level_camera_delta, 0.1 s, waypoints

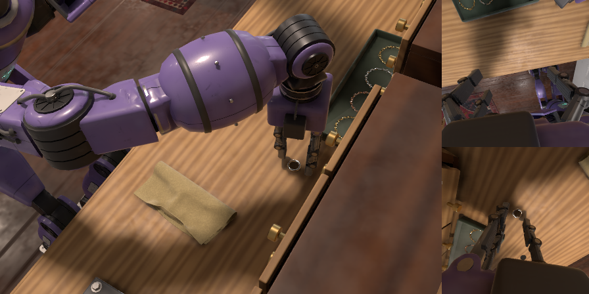R 76 774 534, 1 100 0, -97 1 24, 38. L 41 568 779, 0 100 0, -53 0 -85, 128. Camera 1670, -6 82 58, 100 7 0

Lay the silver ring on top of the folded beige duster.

R499503502500500500504 L500500500
